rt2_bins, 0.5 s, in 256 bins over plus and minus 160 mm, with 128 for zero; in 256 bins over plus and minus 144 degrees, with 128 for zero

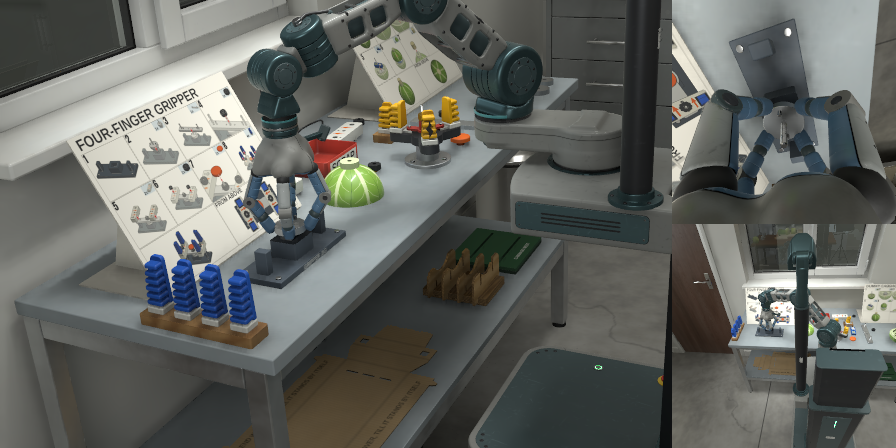R 457 430 68, 0 2 -100, -48 88 1, 45, tips 0 -32 156, 32 0 157, 0 32 157, -32 0 157. Base. Camera -386 1677 706, 47 -79 -40, -87 -48 -9

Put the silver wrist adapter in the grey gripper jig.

0 128 128 120 128 128 128 204 128 109 138 158 127 147 128 158 148 98 128 148 128 128 128
